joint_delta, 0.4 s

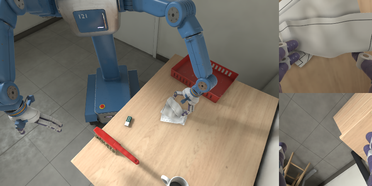R joints 123 0 64 0 -57 -90, 670 -225 198, 2 0 -100, 0 100 0, 126, tips 0 -75 146, 12 74 147, -12 74 147. L joints 106 33 61 4 -59 -4, 542 425 39, -13 -32 -94, -85 -45 27, 88, tips 0 53 145, 12 -52 146, -12 -52 146. Torso joints 590. Camera 997 153 799, -60 6 -80, 13 99 -2

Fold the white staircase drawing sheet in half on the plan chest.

R500500499500499500500 L611536608416564570501t500500500i500500500m500500501
